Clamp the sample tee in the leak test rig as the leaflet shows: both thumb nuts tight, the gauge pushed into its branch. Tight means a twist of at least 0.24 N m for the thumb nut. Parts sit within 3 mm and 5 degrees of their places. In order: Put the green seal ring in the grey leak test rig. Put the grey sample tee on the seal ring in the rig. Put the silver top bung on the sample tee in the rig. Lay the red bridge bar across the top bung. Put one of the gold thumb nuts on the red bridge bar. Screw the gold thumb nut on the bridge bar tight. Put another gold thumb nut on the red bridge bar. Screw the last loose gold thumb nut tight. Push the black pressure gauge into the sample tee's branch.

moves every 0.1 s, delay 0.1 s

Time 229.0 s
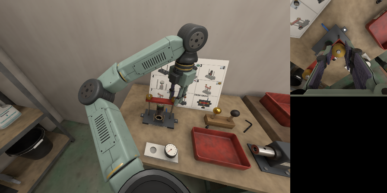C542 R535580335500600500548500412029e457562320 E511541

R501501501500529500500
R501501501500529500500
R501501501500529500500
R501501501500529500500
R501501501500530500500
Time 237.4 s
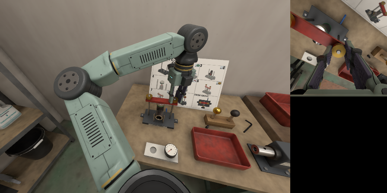C542 R535581335500600500595500530029e453547310 E511541

R500501501500530500500
R500500501500530500500
R500500501500530500500
R500501501500530500500
R500501501500529500500
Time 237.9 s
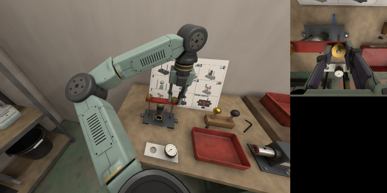C542 R535581335500600500597500476029e454554315 E511541

R500501501500530500500
R500501501500530500500
R501501501500530500500
R501500501500530500500
R501501501500529500500
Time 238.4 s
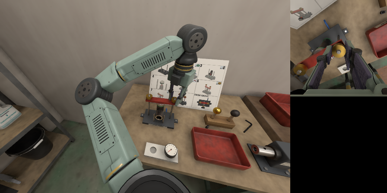C542 R535581335500600500570500429029e456561318 E511541

R501500501500530500500
R501501501500530500500
R501501501500530500500
R501501501500530500500
R501501501500530500500
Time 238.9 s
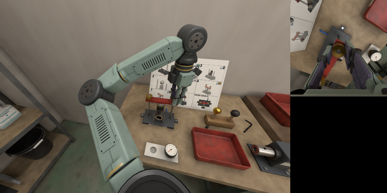C542 R535581335500600500523500403029e457563320 E511541

R501501501500530500500
R501500501500530499500
R501501501500529499500
R501501501500529500500
R501501501500530500500
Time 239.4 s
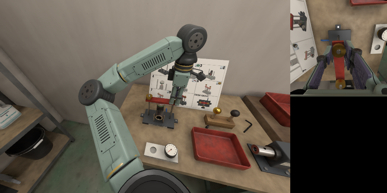C542 R535581335500600500464500407029e457563320 E511541

R501501501500530500500
R501501501500529499500
R501501501500530499500
R501501501500529500500
R501501501500529500500
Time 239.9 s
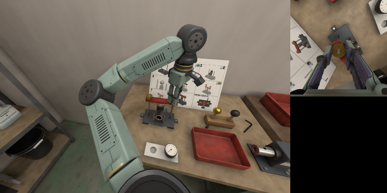C542 R535581335500600500424500435029e457563320 E511541

R501501501500530500500
R501501500500530500500
R501500500500529500500
R501501500500530500500
R501501500500531499500
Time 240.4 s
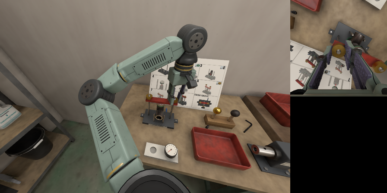C542 R535581335500600500401500483029e457563320 E511541

R501501500500530499500
R501501500500529499500
R501501500500529499500
R501500500500530499500
R501501500500530499500
